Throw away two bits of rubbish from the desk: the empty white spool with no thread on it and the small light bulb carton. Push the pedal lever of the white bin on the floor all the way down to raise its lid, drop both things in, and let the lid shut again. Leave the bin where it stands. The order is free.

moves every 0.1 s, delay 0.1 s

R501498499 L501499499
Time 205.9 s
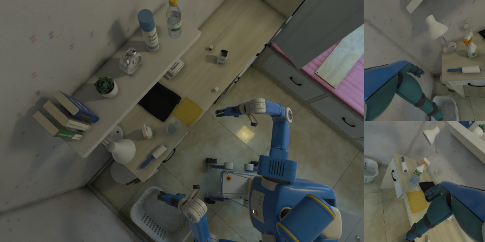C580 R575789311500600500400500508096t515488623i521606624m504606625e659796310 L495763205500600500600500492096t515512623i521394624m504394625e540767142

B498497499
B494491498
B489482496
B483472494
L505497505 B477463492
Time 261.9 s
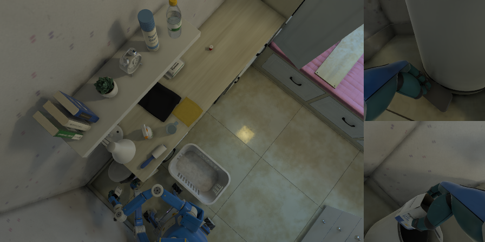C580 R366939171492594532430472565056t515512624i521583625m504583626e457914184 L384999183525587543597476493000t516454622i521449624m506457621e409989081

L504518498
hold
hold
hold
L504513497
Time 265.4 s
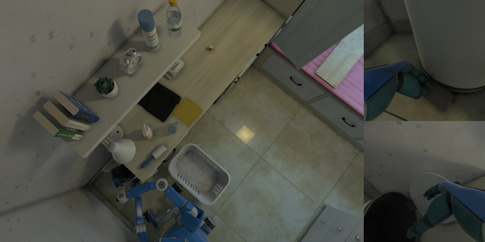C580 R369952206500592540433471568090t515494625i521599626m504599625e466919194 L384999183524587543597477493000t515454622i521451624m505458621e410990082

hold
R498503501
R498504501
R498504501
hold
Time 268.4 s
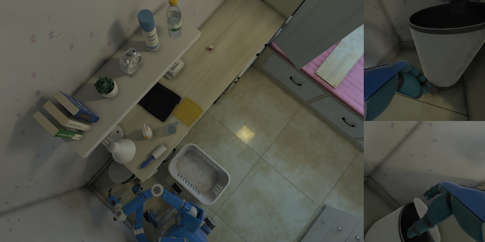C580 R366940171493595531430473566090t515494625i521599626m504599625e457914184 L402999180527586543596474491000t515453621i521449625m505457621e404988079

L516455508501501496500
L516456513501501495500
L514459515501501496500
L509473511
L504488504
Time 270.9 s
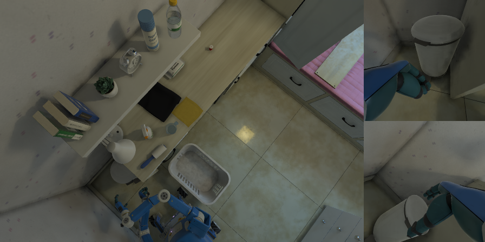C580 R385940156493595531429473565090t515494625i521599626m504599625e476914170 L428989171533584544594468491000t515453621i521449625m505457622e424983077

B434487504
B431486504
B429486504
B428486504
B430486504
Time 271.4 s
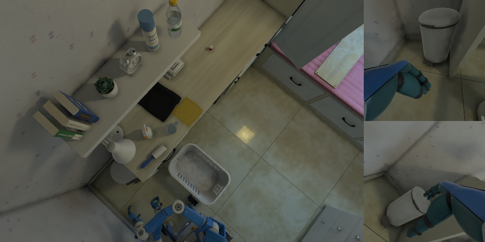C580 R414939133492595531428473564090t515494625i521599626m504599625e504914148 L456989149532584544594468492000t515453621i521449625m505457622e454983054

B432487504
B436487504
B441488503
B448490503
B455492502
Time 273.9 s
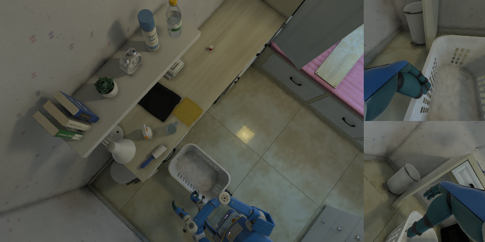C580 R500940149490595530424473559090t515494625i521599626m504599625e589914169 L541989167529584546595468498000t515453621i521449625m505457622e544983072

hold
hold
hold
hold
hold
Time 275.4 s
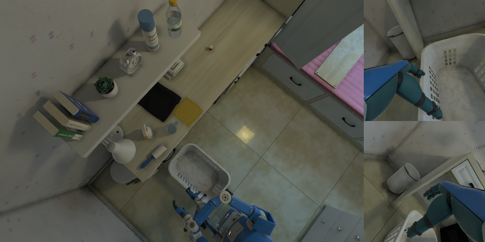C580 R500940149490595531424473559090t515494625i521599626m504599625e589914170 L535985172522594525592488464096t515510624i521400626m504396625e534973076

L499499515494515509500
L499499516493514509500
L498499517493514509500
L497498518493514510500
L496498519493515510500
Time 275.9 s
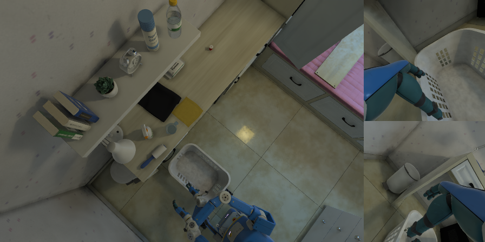C580 R500940149490595531424473559090t515494625i521599626m504599625e589914170 L533985179511599509582496443096t515510624i521400626m504396625e531965084

L498498522494515510500
L501501522495514509500
L502514515497509506500e502494509
L500528506
L499538499
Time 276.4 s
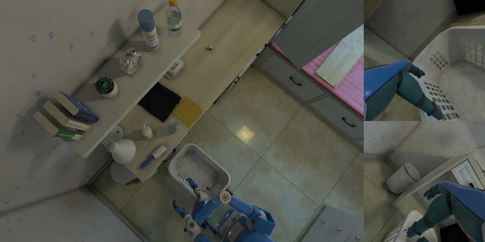C580 R500940149490595531424473559090t515494625i521599626m504599625e589914170 L532991187499600500570500429096t515510624i521400626m504396625e532960089

L499539498
L500539498
L499538499
L499538497500500500500
L496536495
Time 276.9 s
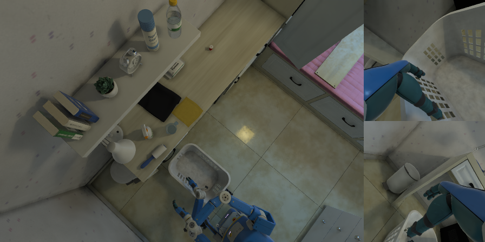C580 R500940149490595531424473559090t515494625i521599626m504599625e589914170 L532999186500600500570500429096t515510624i521400626m504396625e535968086

L489530487e499509485
L483522480e492507479
L482511479
L485504482
L484499481
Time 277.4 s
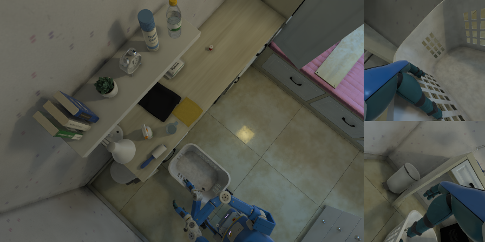C580 R500940149490595531424473559090t515494625i521599626m504599625e589914170 L525999179500600500571500429096t515510624i521400626m504396625e533971077

L481498478
L475498472
L472498468m499500500
L469499464m498500500
L467498462e485494463
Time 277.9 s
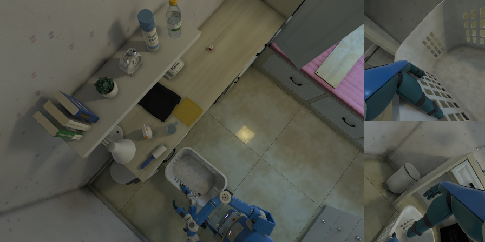C580 R500940149490595531424473559090t515494625i521599626m504599625e589914170 L513999165500600500570500429096t516510624i521400626m505396625e527971063

L466499461e485492462
L465498460t498501500e487491462
L466499461m499499500e490491464
L466498461
L466498460
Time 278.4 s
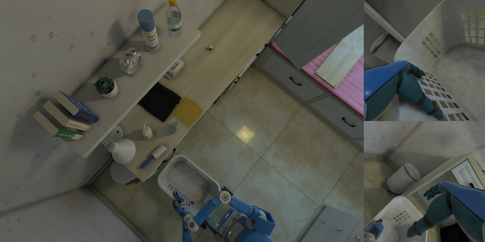C580 R500940149490595531424473559090t515494625i521599626m504599625e589914170 L497999146500600500570500429096t516510624i521400626m504395625e521967045

L466499460
L467499461
L466499461
L466498461m500500501
L466498461m501500500
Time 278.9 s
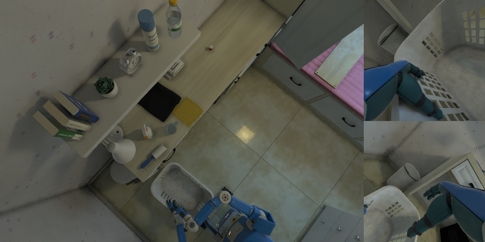C580 R500940149490595531424473559090t515494625i521599626m504599625e589914170 L480999127500600500570500429096t515511623i521400626m504395625e519961029

L466499461e497483476
L466499460e497482478
L467498461t498500500m499500500
L467498460
L467499461m499501500
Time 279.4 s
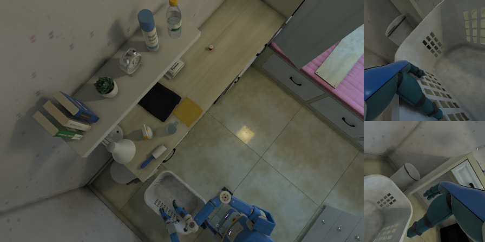C580 R500940149490595531424473559090t515494625i521599626m504599625e589914170 L463999108500600500570500429096t515511624i521400626m505395625e518953018

L466499461m499501500
L467498461
L466498460
L467499461
L467499462m499500500
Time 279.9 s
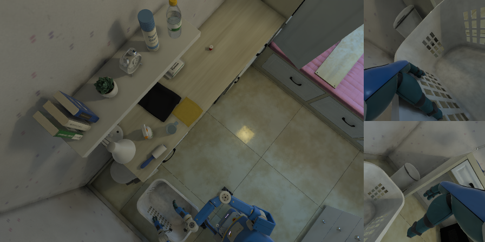C580 R500940149490595531424473559090t515494625i521599626m504599625e589914170 L447999089500600500570500429096t515511623i521400626m504396625e518948014

L470498464
L474498469
L480498476
L487496485t499500500
L499482499
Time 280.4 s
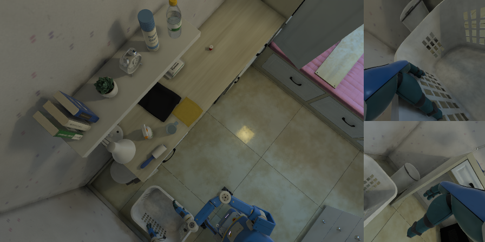C580 R500940149490595531424473559090t515494625i521599626m504599625e589914170 L435999075500600500570500429096t515511623i521400626m504396625e518949015

L509466511
L511453513t501500500e498474486
L508448509m501500500e497471488
L504446505
L504446504
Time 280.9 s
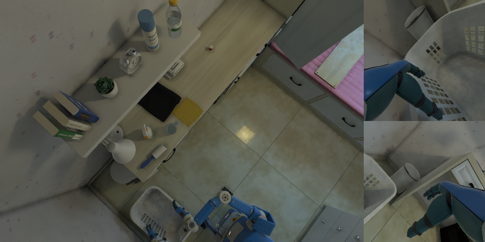C580 R500940149490595531424473559090t515494625i521599626m504599625e589914170 L438999079500600500571500429096t515511623i521400626m504396625e517937009

L504447503
L503450503
L503466502
L501484501
L501497500
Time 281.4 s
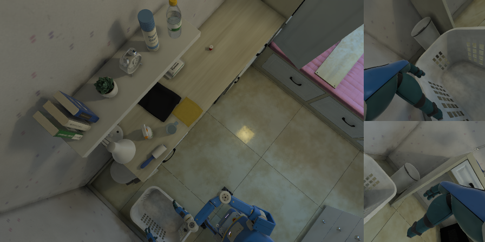C580 R500940149490595531424473559090t515494625i521599626m504599625e589914170 L439982080500600500571500429096t515511623i521400626m504396625e516928007

hold
hold
hold
hold
L501498500
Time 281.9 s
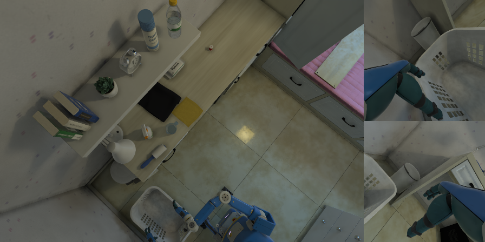C580 R500940149490595531424473559090t515494625i521599626m504599625e589914170 L439982080500600500571500429096t515511623i521400626m504396625e516929007

hold
hold
hold
hold
hold
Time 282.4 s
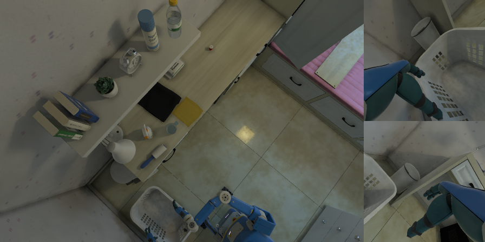C580 R500940149490595531424473559090t515494625i521599626m504599625e589914170 L439982080500600500571500429096t515511623i521400626m504396625e516928007

hold
hold
hold
hold
hold
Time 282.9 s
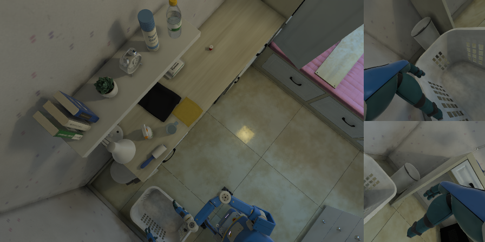C580 R500940149490595531424473559090t515494625i521599626m504599625e589914170 L439982080500600500571500429096t515511623i521400626m504396625e516928007

hold
hold
hold
hold
hold
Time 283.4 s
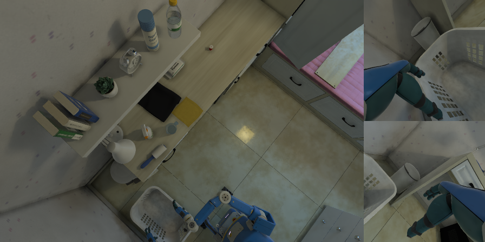C580 R500940149490595531424473559090t515494625i521599626m504599625e589914170 L439982080500600500571500429096t515511623i521400626m504396625e516928007

done
